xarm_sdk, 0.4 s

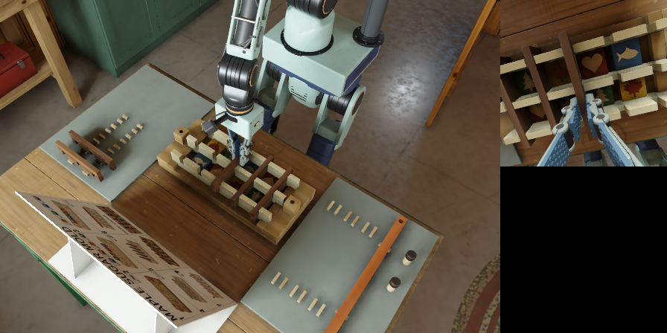R 421 66 91, 2 1 -100, 0 -100 -1, 11. Base. Camera 935 483 999, -46 -34 -82, -61 79 1
arm.set_servo_cartesian([420.7, 66.4, 91.0, -179.2, -1.0, 0.2])
arm.set_gripper_position(67)
base.move(0.0, 0.0, 0.0)

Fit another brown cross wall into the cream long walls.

arm.set_servo_cartesian([420.7, 66.3, 79.7, -179.2, -1.1, 0.2])
arm.set_gripper_position(37)
